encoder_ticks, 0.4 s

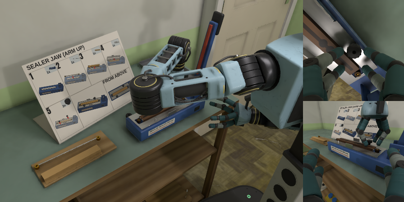R joints -29 11 -65 118 -67 -8 135, 206 196 92, 56 83 -2, 83 -56 1, 112, tips 19 -66 131, 19 66 131, -19 66 131, -19 -66 131. L joints 41 80 -46 132 -99 92 23, 351 292 85, 0 0 -100, 90 -44 0, 32, tips 19 25 131, 19 -24 131, -19 -24 131, -19 24 131. Torso joints 653. Base. Camera -430 750 757, 71 -33 -62, -39 -92 4
1721,2173,1303,3386,1282,1955,3585,112,19,-66,131,19,66,131,-19,66,131,-19,-66,131,2510,2953,1526,3552,918,3094,2311,32,19,25,131,19,-24,131,-19,-24,131,-19,24,131,653,0,0,2048

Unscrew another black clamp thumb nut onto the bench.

1721,2173,1303,3386,1282,1954,3585,112,19,-66,131,19,66,131,-19,66,131,-19,-66,131,2497,3007,1528,3570,938,3057,1786,33,19,24,131,19,-25,131,-19,-23,131,-19,24,131,653,0,0,2048
